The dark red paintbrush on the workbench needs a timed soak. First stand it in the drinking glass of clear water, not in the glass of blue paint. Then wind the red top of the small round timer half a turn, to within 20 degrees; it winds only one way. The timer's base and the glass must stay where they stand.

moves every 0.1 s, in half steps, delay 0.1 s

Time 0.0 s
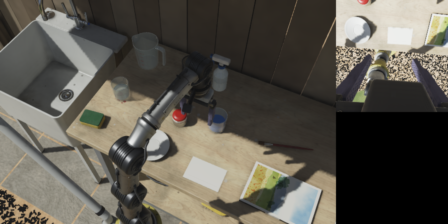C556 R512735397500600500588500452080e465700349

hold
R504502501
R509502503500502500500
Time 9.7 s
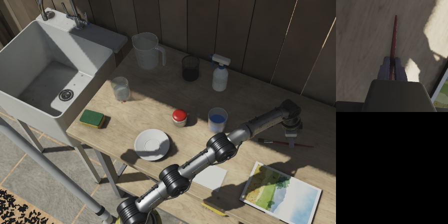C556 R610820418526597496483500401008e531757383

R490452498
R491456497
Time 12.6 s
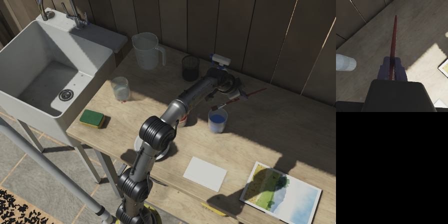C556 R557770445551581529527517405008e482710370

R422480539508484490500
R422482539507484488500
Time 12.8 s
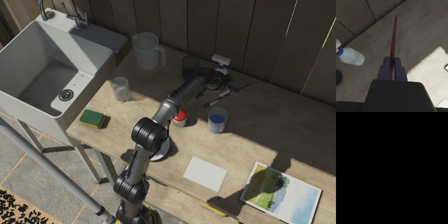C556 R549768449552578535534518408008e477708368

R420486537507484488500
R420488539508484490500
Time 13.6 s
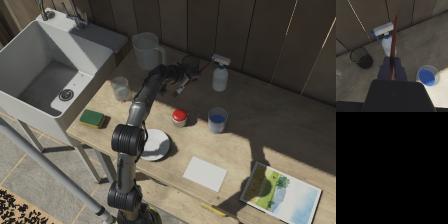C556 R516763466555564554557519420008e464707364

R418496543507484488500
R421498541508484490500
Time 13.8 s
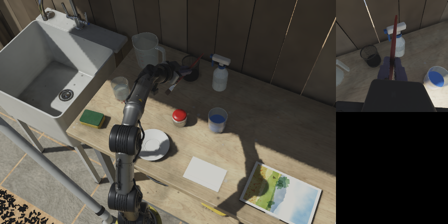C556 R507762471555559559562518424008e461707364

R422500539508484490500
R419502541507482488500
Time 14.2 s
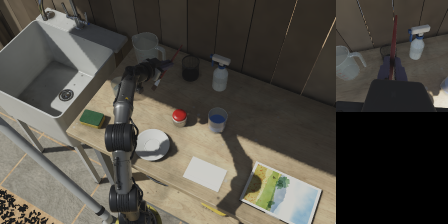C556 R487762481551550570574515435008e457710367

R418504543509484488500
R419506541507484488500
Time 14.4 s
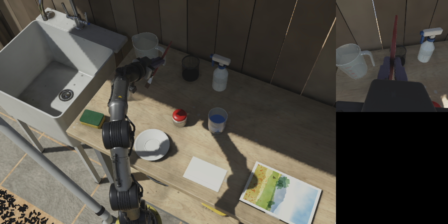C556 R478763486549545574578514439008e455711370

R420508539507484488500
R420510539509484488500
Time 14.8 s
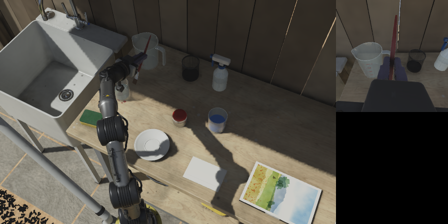C556 R461765495544537582586509450008e449716376

R427514535506484489500
R433514531505486491500
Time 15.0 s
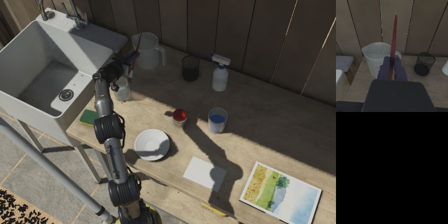C556 R452766499541533585589506455008e446719380

R441514527505488491500
R453510523505490491500
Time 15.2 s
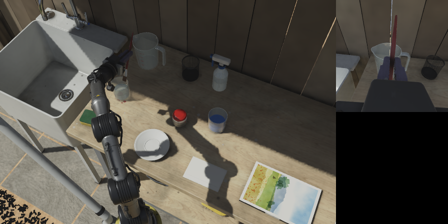C556 R445768502538530588591503460008e444721383

R463508519505492493500
R474508512503494497500
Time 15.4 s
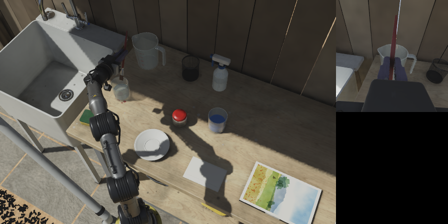C556 R441769505536527589593501463008e441724385

R484504509503496499500
hold
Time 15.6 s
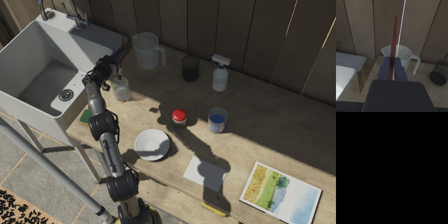C556 R438769506534526590593501464008e440725386

R497500501500498500500
hold
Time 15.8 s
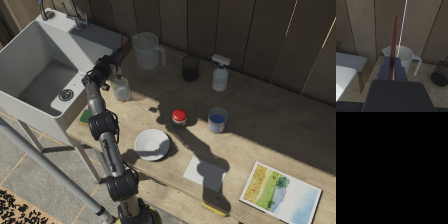C556 R438769507534525591594501465008e440726387

hold
hold
R501504498
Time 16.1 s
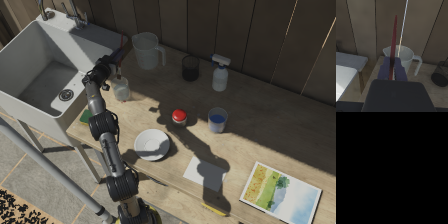C556 R437769507533525591594501466008e440725387

R501508498
R499510497
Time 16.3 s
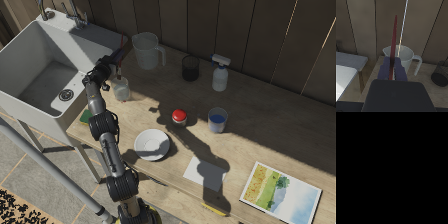C556 R438770506533525591594501466008e440726387

R499510497
R499512497
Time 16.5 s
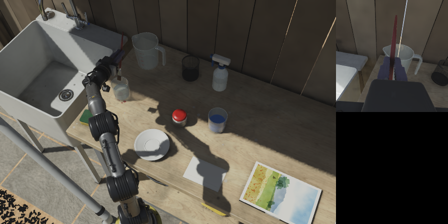C556 R437771506533525591594501465008e440726387

R499512497
R498510499
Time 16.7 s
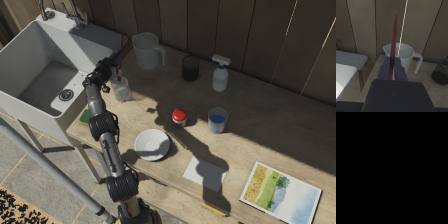C556 R437773506533525591594501465008e440726387

R500510500
R501512498
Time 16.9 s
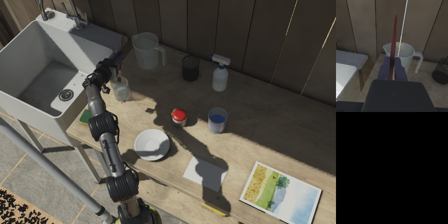C556 R437773506533525591594501465008e440727387

R499510497
R499510497
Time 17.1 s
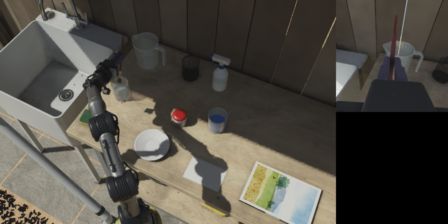C556 R437775506533525591594501465008e440727387

R499510497
R499510497
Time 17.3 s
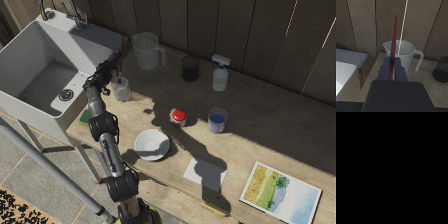C556 R437776505533525591594501466008e439728387

R498512499
R500512500
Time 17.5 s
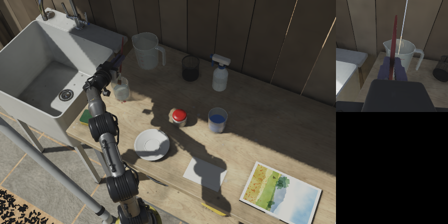C556 R437777505533525591594501466008e439728387

R500512500
R499510497
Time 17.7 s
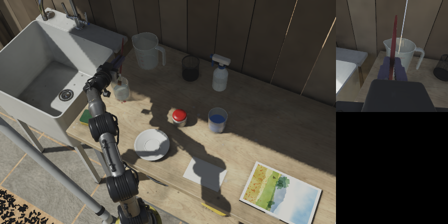C556 R437779505533525591594501465008e439729388

R499510497
R499510497
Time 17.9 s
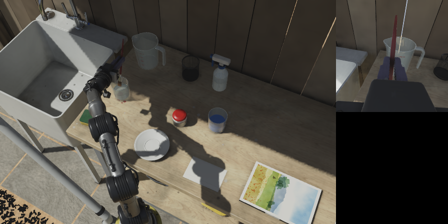C556 R437780505533525591594501465008e439729388

R499512497
R499512497
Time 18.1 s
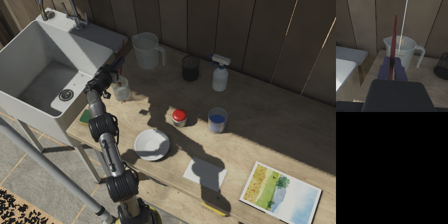C556 R437781505533525591594501465008e439730388

R499512497
R498510499
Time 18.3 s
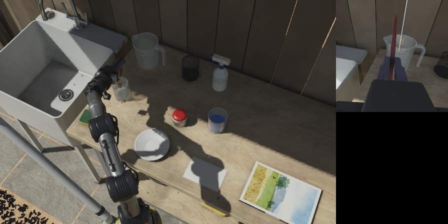C556 R436782504533525591594501465008e439730388

R500510500e495498507
R501512498
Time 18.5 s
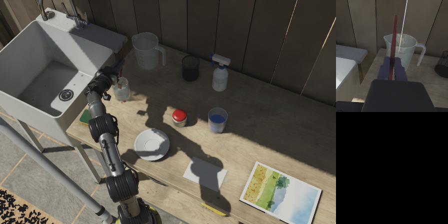C556 R436783504533525591594501465008e439731388

R501512498
R499510497
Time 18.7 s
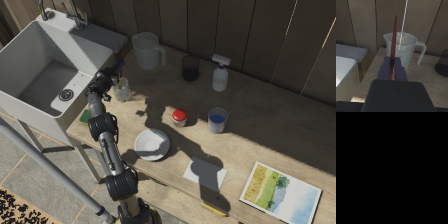C556 R436785504533525591594501466008e438731389

R499512497
R499512497
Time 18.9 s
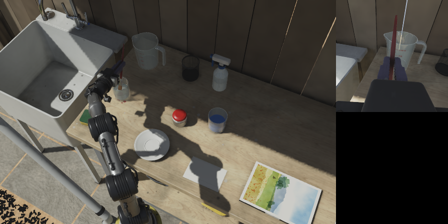C556 R436786504533525591594501466008e438731389

R499510497
R499510497
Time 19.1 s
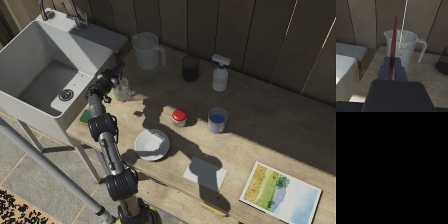C556 R436787504533525591594501465008e438732389

R499510497
R499512497
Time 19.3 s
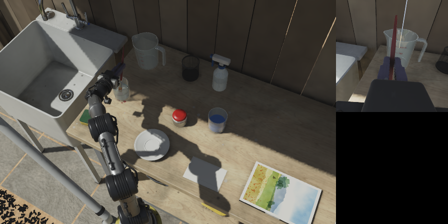C556 R436788503533525591594501465008e438732389

R499512497
R499512497
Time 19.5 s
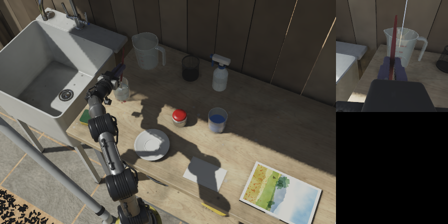C556 R436790503533525591594501465008e438733390

R499510497
R499510497
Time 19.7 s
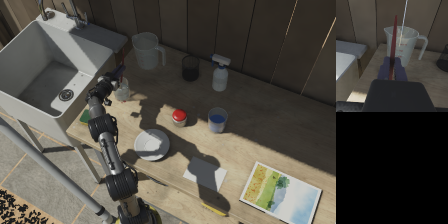C556 R436791503533525591594501465008e437733390

R499510497
R499512497
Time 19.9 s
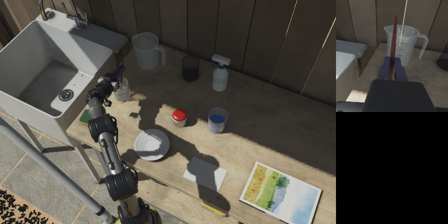C556 R436792502533525591594501465008e437734390

R501512498
R500510500
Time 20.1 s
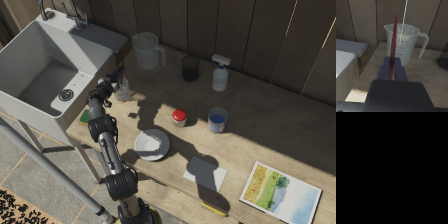C556 R436793502533525591594501466008e437734390

R500510500
R498508499
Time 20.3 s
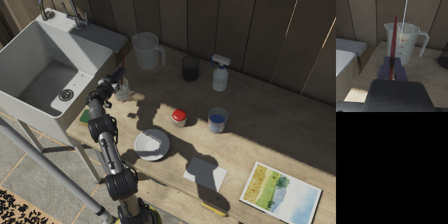C556 R436794502533525591594501465008e437735390

hold
hold
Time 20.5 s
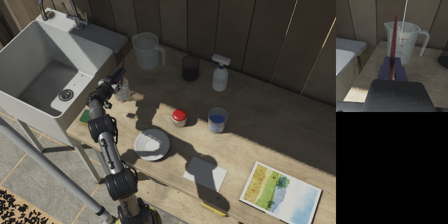C556 R435795502533525591594501465008e437736391

R500500500498500499505
hold
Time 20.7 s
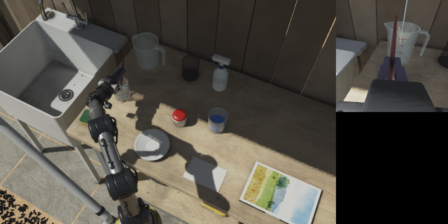C556 R435795502533525591594501465008e437736391

R502500501500500500507
hold
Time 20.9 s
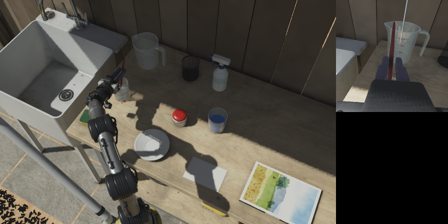C556 R435795502533526591594500466018e437735391

R500500500500500500510
hold
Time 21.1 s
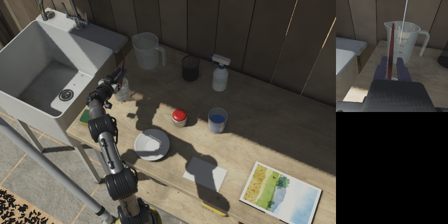C556 R436795502533526591594500466018e437736391

R500500500500500500512
hold
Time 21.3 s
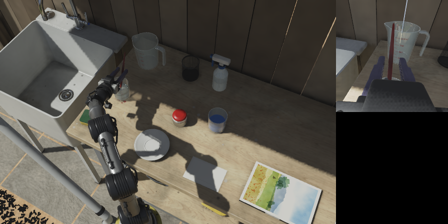C556 R435795502533526591594500466035e437736391

hold
hold
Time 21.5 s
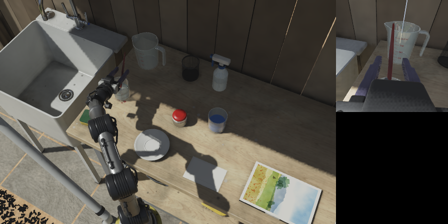C556 R436795502533526591594500466040e437736391

R496494492
R493486485500500500507
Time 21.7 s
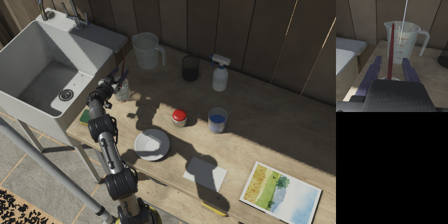C556 R436795502533526591594500465040e437736391

R490478475
R488472470500500500506
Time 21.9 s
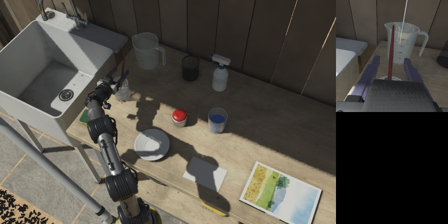C556 R435794500533526591594500466047e437734389

R487468465
R487466465
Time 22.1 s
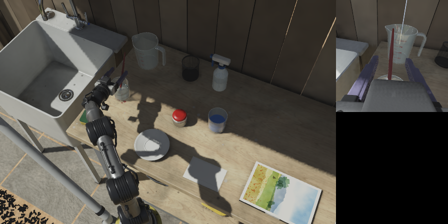C556 R433790496533526591594500466053e437732386

R491472473
R494482483
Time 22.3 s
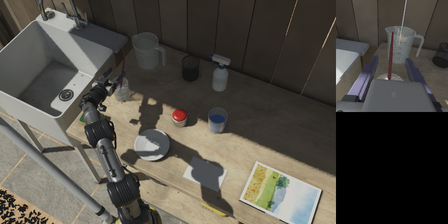C556 R432786492533526591594500466053e437729382

R496492492
R499498497500502500503
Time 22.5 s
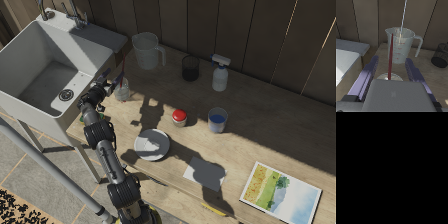C556 R431784491533526591594500466053e437727380

hold
hold
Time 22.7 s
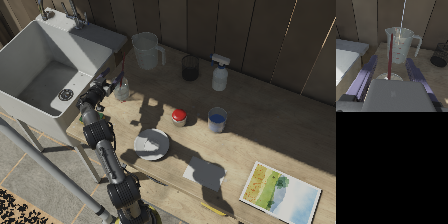C556 R431784491534526590594500465056e437727380

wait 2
R501498498498498499500
R504496495496496499500
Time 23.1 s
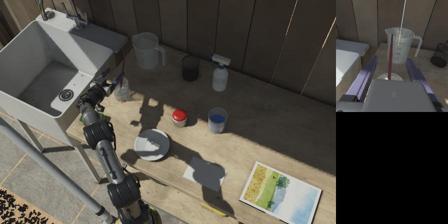C556 R431784491534526590594500465056e437727380

R512492491492494499500
R517490487487494500503
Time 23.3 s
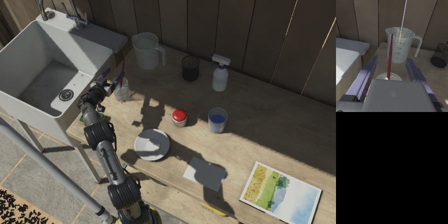C556 R432784490532528591594499467056e438726379

R524488481484492498500
R527488478482490498500
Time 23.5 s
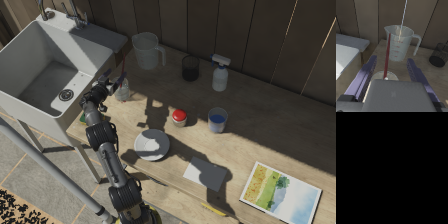C556 R434783488530532590595497469059e440724377

R535490474477488498500
R539492474475486497500
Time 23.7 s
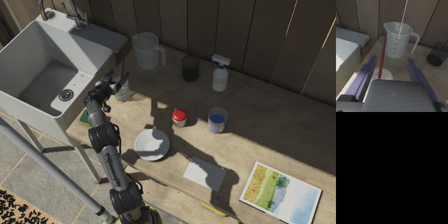C556 R437781486526539588596494474059e443720373

R542492473475486497500
R544494473475488497504
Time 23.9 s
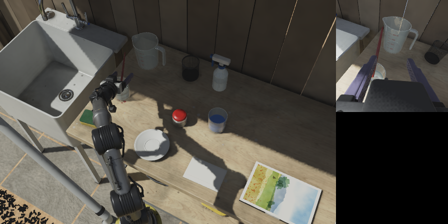C556 R442780483522547586598491480059e447716370

R546496474475488497500
R545500476475486497503
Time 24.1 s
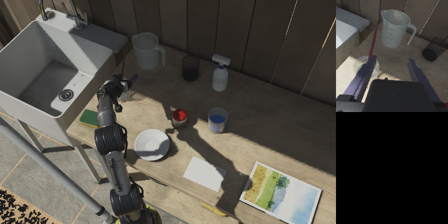C556 R447780480518554582598489486063e450712367

R540502478477488498500
R535502479480490497500
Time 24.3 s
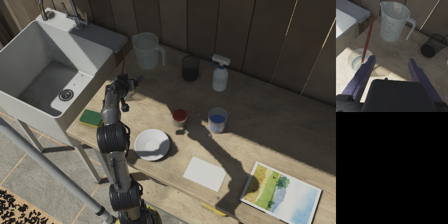C556 R452779477514561578599487492065e453707365

R533504480482490498500
R532504482482490498500
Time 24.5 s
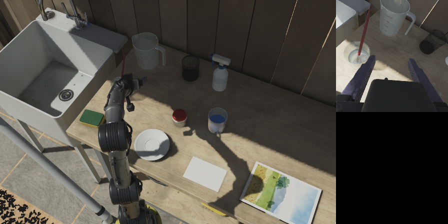C556 R455780474512567573599486496065e454704365

R532506482482490498503
R537506481480488497500
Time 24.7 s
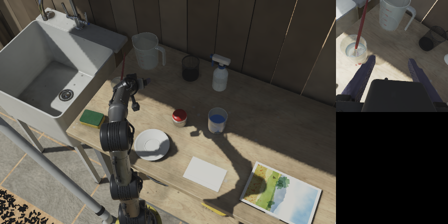C556 R459780473510572569599485501068e456703364

R542508479477486498500
R544508478475486497500
